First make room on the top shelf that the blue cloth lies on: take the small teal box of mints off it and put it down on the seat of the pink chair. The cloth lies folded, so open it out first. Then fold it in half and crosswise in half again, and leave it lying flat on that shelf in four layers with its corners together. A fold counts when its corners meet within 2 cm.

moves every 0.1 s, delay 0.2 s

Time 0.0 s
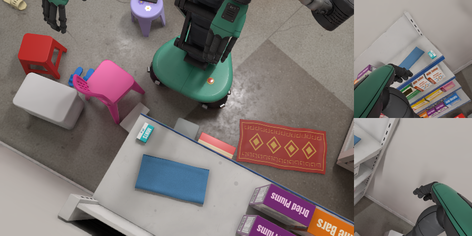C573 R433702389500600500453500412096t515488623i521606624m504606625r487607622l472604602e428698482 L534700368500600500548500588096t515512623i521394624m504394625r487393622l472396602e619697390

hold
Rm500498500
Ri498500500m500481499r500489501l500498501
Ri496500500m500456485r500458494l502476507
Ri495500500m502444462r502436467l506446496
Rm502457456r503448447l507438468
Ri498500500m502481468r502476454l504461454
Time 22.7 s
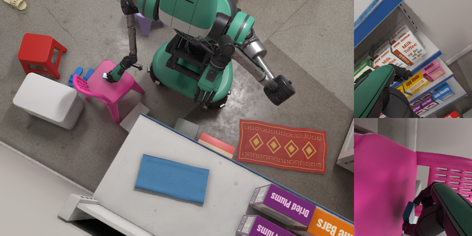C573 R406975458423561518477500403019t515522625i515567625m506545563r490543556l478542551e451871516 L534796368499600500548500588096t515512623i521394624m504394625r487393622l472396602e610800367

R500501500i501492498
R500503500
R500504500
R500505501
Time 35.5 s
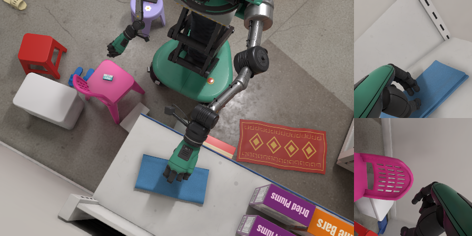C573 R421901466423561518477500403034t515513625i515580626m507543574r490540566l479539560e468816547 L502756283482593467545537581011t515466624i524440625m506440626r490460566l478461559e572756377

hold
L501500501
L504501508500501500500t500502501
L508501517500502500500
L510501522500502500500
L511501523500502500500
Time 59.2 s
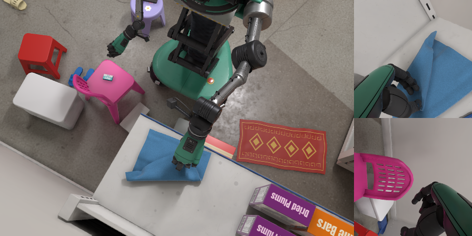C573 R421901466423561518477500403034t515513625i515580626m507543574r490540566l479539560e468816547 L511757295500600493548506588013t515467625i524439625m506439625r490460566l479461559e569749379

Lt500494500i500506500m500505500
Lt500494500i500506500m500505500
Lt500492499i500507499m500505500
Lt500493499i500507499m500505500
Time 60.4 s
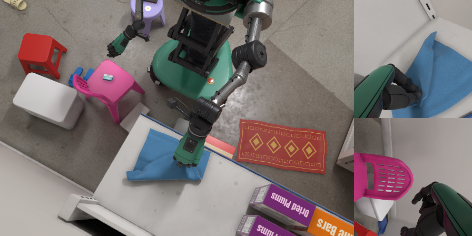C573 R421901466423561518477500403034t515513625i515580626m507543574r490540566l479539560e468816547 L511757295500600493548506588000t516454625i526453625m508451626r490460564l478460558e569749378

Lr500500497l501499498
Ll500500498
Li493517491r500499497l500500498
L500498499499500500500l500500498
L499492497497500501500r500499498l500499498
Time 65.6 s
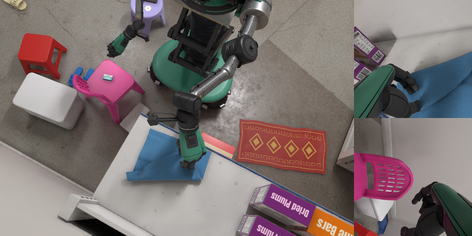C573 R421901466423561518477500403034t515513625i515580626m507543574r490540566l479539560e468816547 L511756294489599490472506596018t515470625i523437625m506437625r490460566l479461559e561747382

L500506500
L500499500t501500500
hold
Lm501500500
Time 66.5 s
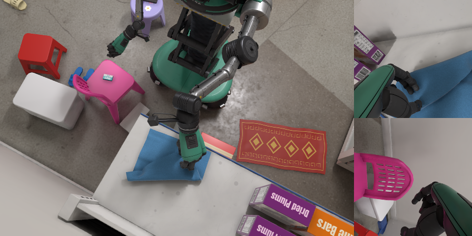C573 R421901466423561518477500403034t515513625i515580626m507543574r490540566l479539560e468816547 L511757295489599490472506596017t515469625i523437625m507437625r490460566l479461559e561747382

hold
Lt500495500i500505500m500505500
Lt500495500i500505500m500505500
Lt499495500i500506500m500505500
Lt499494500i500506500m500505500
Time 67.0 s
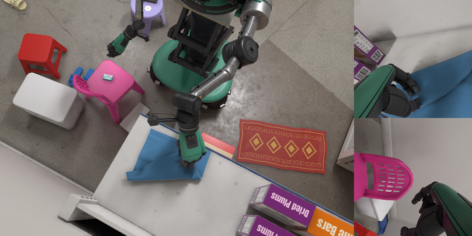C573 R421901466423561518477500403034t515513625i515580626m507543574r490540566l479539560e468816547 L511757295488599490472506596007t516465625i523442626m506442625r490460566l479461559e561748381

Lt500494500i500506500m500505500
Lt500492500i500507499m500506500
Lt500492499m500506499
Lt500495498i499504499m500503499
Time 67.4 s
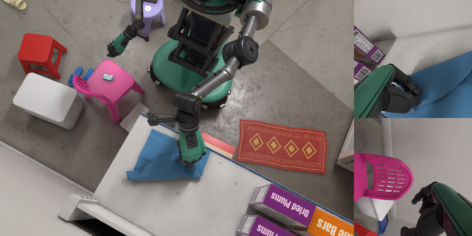C573 R421901466423561518477500403034t515513625i515580626m507543574r490540566l479539560e468816547 L511757295489599490472506596000t515461626i524447626m506446626r490460566l479461559e561747381

Lt501481493i497509496m499510495r500500498l500500499
Lt503467486i495515493m498516491r500500497l500500497
Lt505458479i493519490m498520488
Lr500500497l501499497
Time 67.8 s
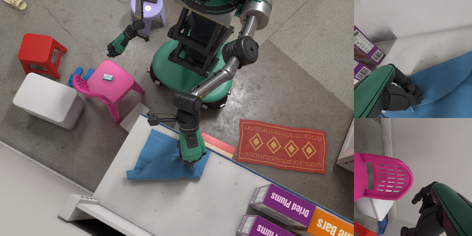C573 R421901466423561518477500403034t515513625i515580626m507543574r490540566l479539560e468816547 L511757295488599490472506596000t515461626i524451625m506448626r490460565l479460559e561747381

Lt505460480i496515492r500500497l501499498
L500501499i495514493l501499498
Lr500500497l500500498
Ll500500498
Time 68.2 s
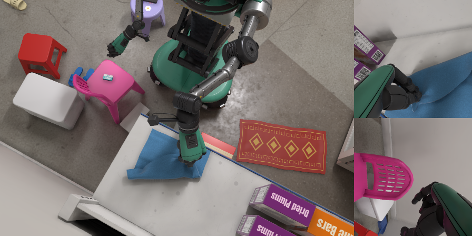C573 R421901466423561518477500403034t515513625i515580626m507543574r490540566l479539560e468816547 L511757295488599490472506596000t514456625i523455624m506447627r490460562l479460555e561747382

Lr500499497l500500498
L500499499l500499498
L501495497498500501500r500499498
L503490495495500503500r500499498l500499498
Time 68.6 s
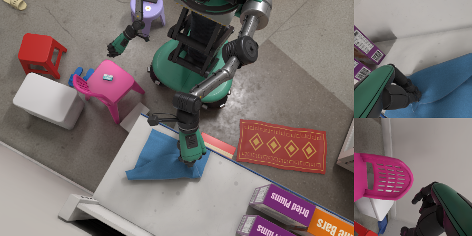C573 R421901466423561518477500403034t515513625i515580626m507543574r490540566l479539560e468816547 L511757295489599490472506596000t514456625i523454624m506447627r490460559l479459553e561747382

L504487494494500503500
L503487495494500503500r500499499
L501491497r499498499
hold
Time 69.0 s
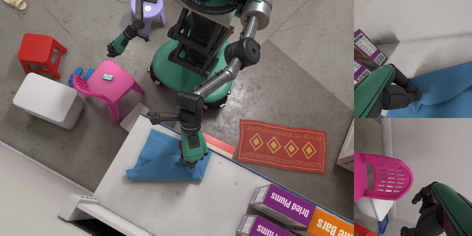C573 R421901466423561518477500403034t515513625i515580626m507543574r490540566l479539560e468816547 L512754292486598485471511595000t514456625i523454624m506447627r490459557l478458551e563748381

hold
hold
hold
L500496496497502499500
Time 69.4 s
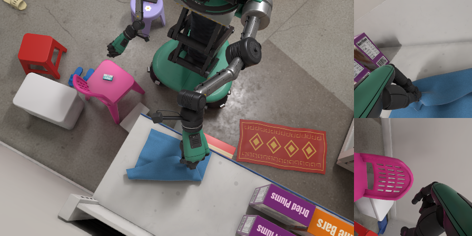C573 R421901466423561518477500403034t515513625i515580626m507543574r490540566l479539560e468816547 L512751292484597482471513595000t514456625i523454624m506447627r490457556l478458551e564747380

L499492492493505497500
L498489487490507495500
L498488484487509493500
L498487482486511492500
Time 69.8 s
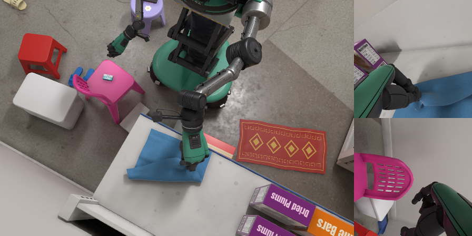C573 R421901466423561518477500403034t515513625i515580626m507543574r490540566l479539560e468816547 L512749289486596476476520595000t514456625i523454624m506447627r489457556l478458551e564747380

L498488481486511492500
L498491481485511493500
L498495482485511493500
L500503479485512496500
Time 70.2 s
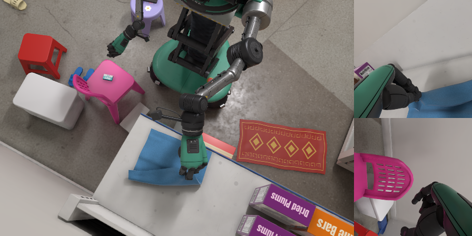C573 R421901466423561518477500403034t515513625i515580626m507543574r490540566l479539560e468816547 L511743280492590457497543590000t514455625i523454624m506447627r489457556l478458551e566748380

L500509476485513499500
L501517475486514500500
L501520475486514501500i494516492
L502516477485512502500
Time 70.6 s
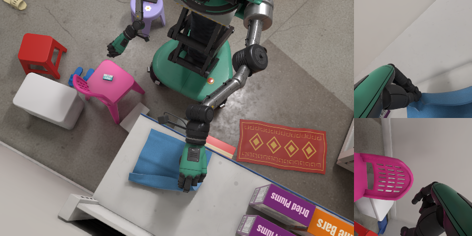C573 R421901466423561518477500403034t515513625i515580626m507543574r490540566l479539560e468816547 L510745271488581442512559580000t514455625i523454624m506447627r489457556l478458551e571754377

L502510480485509503500
L502503485487506504500m498521488
L501499490490503504500i494514493
L501498495
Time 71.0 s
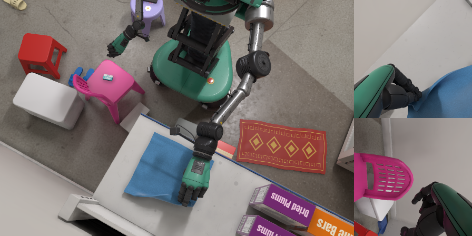C573 R421901466423561518477500403034t515513625i515580626m507543574r490540566l479539560e468816547 L510751261476567430522574563000t514455625i524455624m506447627r489457556l478458551e575762376

hold
Li494515492
L500500500
hold
hold
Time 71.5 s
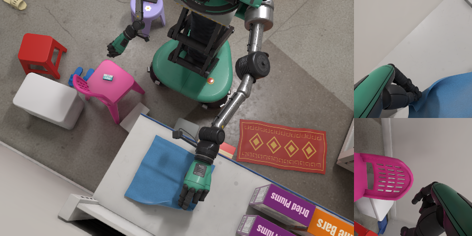C573 R421901466423561518477500403034t515513625i515580626m507543574r490540566l479539560e468816547 L510750259473562426521579558000t514454625i523454624m507448627r489457556l478458551e575763376

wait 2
Lt504473487i496509496m498514491r500500501l500501501
Lt502496497i500496500m499500496r500501504l501501503
Lt501514500i502483502m500487500r501502508l501502507
Lt502520500i502482501m501485499r500502505l501502505
Lt503520501i502483500m500486500l500501503
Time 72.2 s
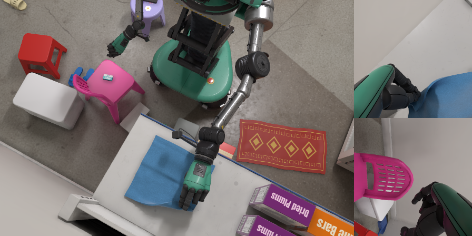C573 R421901466423561518477500403034t515513625i515580626m507543574r490540566l479539560e468816547 L510750259473562426521579558000t513454624i522451625m506446626r490458558l478459552e575763376

Lt501511500i500491499m500494499r500500502l500500502
Lr500500502l500500502
hold
Lr500500502l500500502
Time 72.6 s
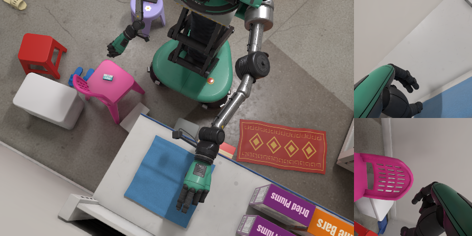C573 R421901466423561518477500403034t515513625i515580626m507543574r490540566l479539560e468816547 L510750259473562426521579558026t515474624i524433625m506432625r490459564l478461558e575763376

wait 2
Lr500501501
hold
L500499500
L500492501
L500482502
L501479506502501499500
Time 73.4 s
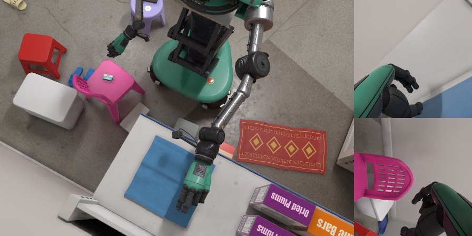C573 R421901466423561518477500403034t515513625i515580626m507543574r490540566l479539560e468816547 L510750259473562426521579558026t516474624i524433625m506432625r490460566l478461560e575762376

L501483511504502498500
L501488517508503497500
L500493522513504495500e513488500
L500495526515505493500
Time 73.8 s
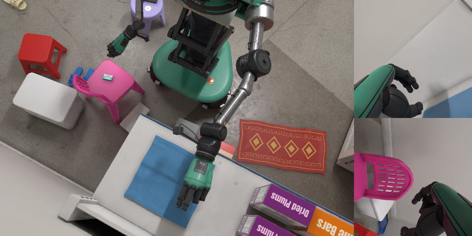C573 R421901466423561518477500403034t515513625i515580626m507543574r490540566l479539560e468816547 L511743261473564428523577560026t516474624i524433625m506432625r490460566l478461560e576759376

L499496527516506493500
L498499527516505493500
L498503526516504493500
L498507523516503492500
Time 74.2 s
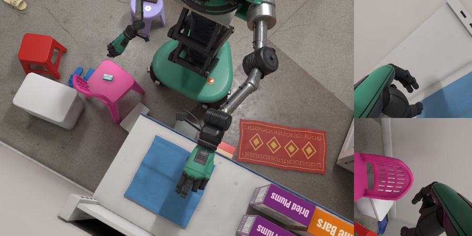C573 R421901466423561518477500403034t515513625i515580626m507543574r490540566l479539560e468816547 L511741272475579444533561572026t516474624i524433625m506432625r490460566l478461560e580755376

L498510521516502492500
L497510518516502492500
L498510514515502493500
L498511511510501495500
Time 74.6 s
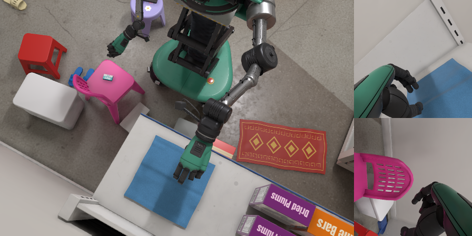C573 R421901466423561518477500403034t515513625i515580626m507543574r490540566l479539560e468816547 L510745283482592465543539582026t516474624i524433625m506432625r490460566l478461560e577750377

L499515509505500497500
L501512506
L501505502
hold
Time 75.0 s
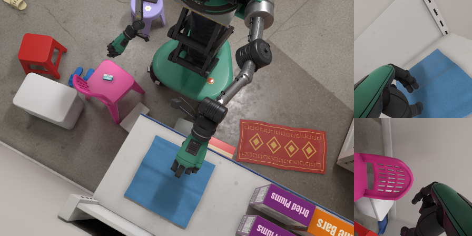C573 R421901466423561518477500403034t515513625i515580626m507543574r490540566l479539560e468816547 L509750289489597480546523586026t516474624i524433625m506432625r490460566l478461560e573748378

hold
hold
hold
L501499500
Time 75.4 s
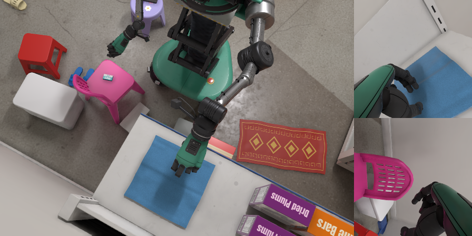C573 R421901466423561518477500403034t515513625i515580626m507543574r490540566l479539560e468816547 L509752289489597480546523586026t516474624i524433625m506432625r490460566l478461560e574749377

hold
hold
L500499500
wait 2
L500501500
L500503500
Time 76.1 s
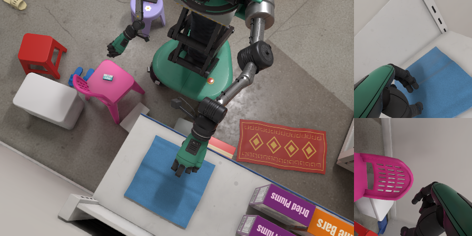C573 R421901466423561518477500403034t515513625i515580626m507543574r490540566l479539560e468816547 L510752289489597480546523586026t516474624i524433625m506432625r490460566l478461560e574749377

L501505500
L501505500
L500505500
L500505500
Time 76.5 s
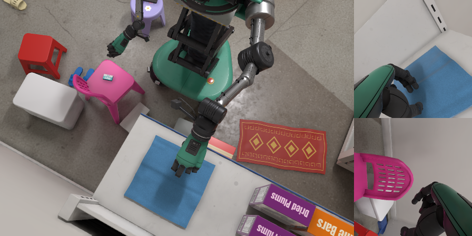C573 R421901466423561518477500403034t515513625i515580626m507543574r490540566l479539560e468816547 L510753289489597480546523586026t516474624i524433625m506432625r490460566l478461560e575750377

L500505501
L500505501
L500505500
L500506500
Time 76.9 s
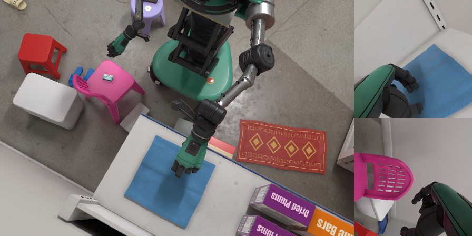C573 R421901466423561518477500403034t515513625i515580626m507543574r490540566l479539560e468816547 L510755289489597480546523586026t516474624i524433625m506432625r490460566l478461560e576752377

L500506500
L500506500
L500499500
L500499499t500501501
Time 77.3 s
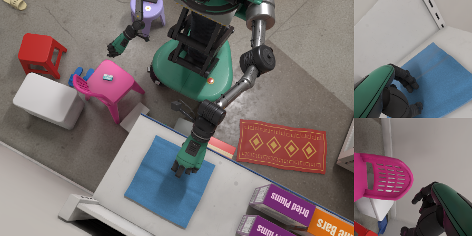C573 R421901466423561518477500403034t515513625i515580626m507543574r490540566l479539560e468816547 L510757289489597480546523586026t515473624i524433625m506432625r490460566l478461560e577754376

hold
hold
hold
hold
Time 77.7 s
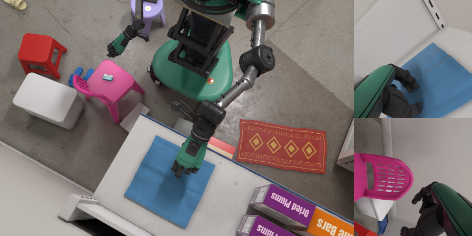C573 R421901466423561518477500403034t515513625i515580626m507543574r490540566l479539560e468816547 L510757289489597480546523586026t515473625i524433625m506432625r490460566l478461560e577753376

L501500502
L504501508
L507501514
L508500516t499502500
L507501514501499500500
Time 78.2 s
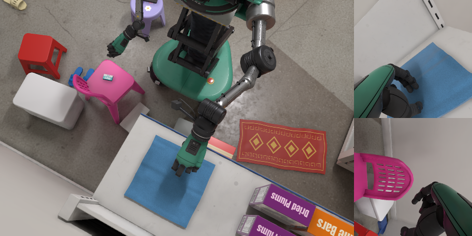C573 R421901466423561518477500403034t515513625i515580626m507543574r490540566l479539560e468816547 L510757291489597480546523586025t515472625i524433625m506432625r490460566l478461560e579755376

L504501508t499503500
L501501502500500500500t500503500
hold
hold
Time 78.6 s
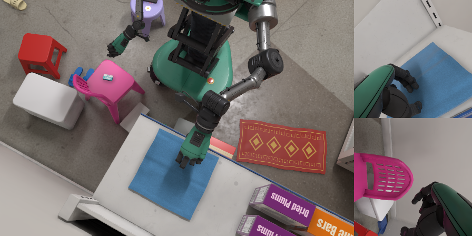C573 R421901466423561518477500403034t515513625i515580626m507543574r490540566l479539560e468816547 L513757296489597480546523586025t514473624i524433625m506432625r490460566l478461560e585758375

L499490501t501503500
L495481503501500500500t501504501
L485480511504500498500t500501500
L474487519507500496500t500499500
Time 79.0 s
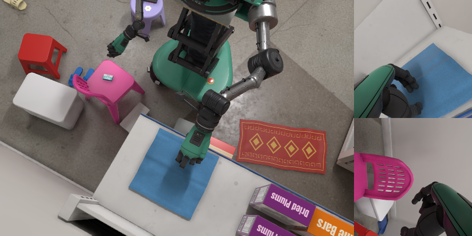C573 R421901466423561518477500403034t515513625i515580626m507543574r490540566l479539560e468816547 L513755296489597480546523586027t515475624i524433625m506432625r490460566l478461560e585757375

L465492525510499495500t500498500
L463495527511499494500
L470501522508500495500t500499500
L482507514504500498500
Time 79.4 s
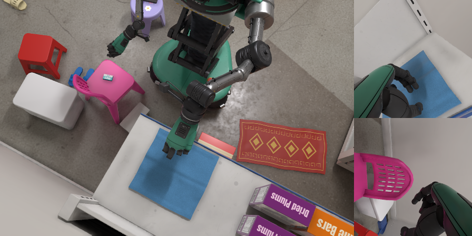C573 R421901466423561518477500403034t515513625i515580626m507543574r490540566l479539560e468816547 L501750305495600492546509588027t515475624i524433625m506432625r490460566l478461560e573749378

L493507506502500499500
L499503501501500500500
hold
hold
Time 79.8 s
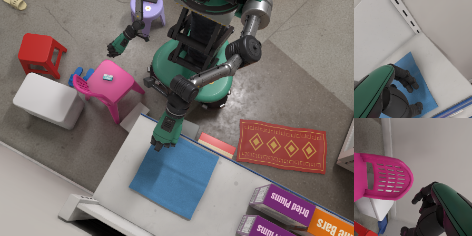C573 R421901466423561518477500403034t515513625i515580626m507543574r490540566l479539560e468816547 L495752311499600498546502589026t515474624i524433625m506432625r490460566l478461560e563746381

hold
hold
L501501500
L500503501
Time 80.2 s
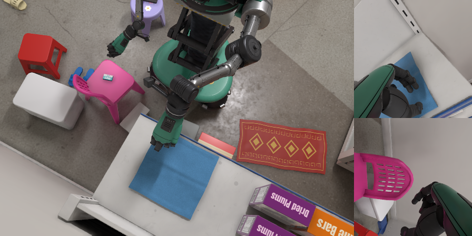C573 R421901466423561518477500403034t515513625i515580626m507543574r490540566l479539560e468816547 L495752311499600498546502589026t515474624i524433625m506432625r490460566l478461560e563746381

L500504501500501500500
L499504501
L499504501500501500500
L499505501499501500500
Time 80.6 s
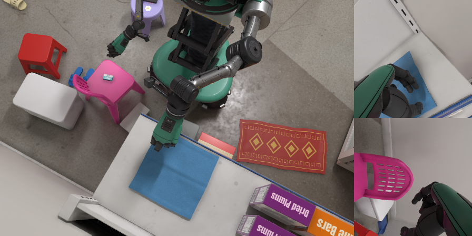C573 R421901466423561518477500403034t515513625i515580626m507543574r490540566l479539560e468816547 L495753311499600498547502588026t515474624i524433625m506432625r490460566l478461560e564747381

L500505501
L500505500500501500500
L500504500
L500505501
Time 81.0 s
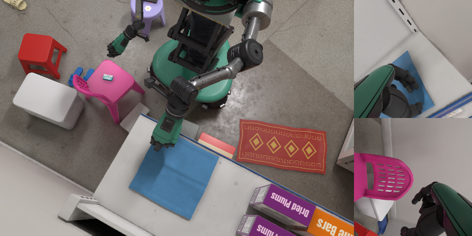C573 R421901466423561518477500403034t515513625i515580626m507543574r490540566l479539560e468816547 L494756311499600497548503588026t515474624i524433625m506432625r490460566l478461560e566749379

L500505501
L500505500
L500505500
L500506500
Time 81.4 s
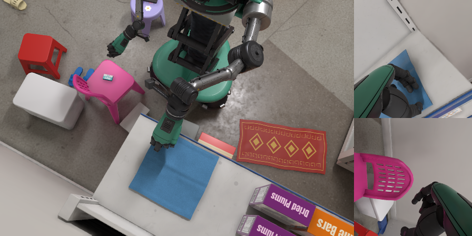C573 R421901466423561518477500403034t515513625i515580626m507543574r490540566l479539560e468816547 L494758311499600498548503587026t515474624i524433625m506432625r490460566l478461560e566751379

L500499500
L500499499
hold
hold
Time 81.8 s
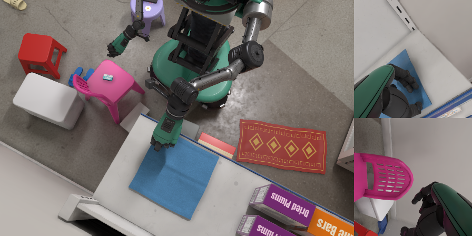C573 R421901466423561518477500403034t515513625i515580626m507543574r490540566l479539560e468816547 L494758311499600498548503587026t515473624i524433625m506432625r490460566l478461560e566751379

hold
hold
Lt500497500i500504500m500504500
Lt500496500i500505500m500505500
L500501500t500496500i500505500m500505500
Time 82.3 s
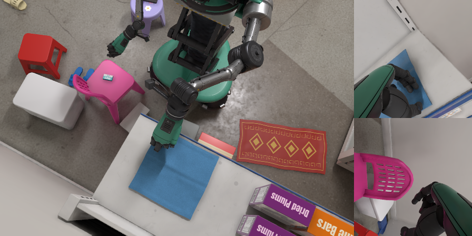C573 R421901466423561518477500403034t515513625i515580626m507543574r490540566l479539560e468816547 L494758311499600498548503587026t515474624i524433625m506433625r490460566l478461560e566751379

Lt500496500i500505500m500505500
Lt500496500i500505500m500505500
Li500505500m500505500
Lt500496500i500505500m500505500
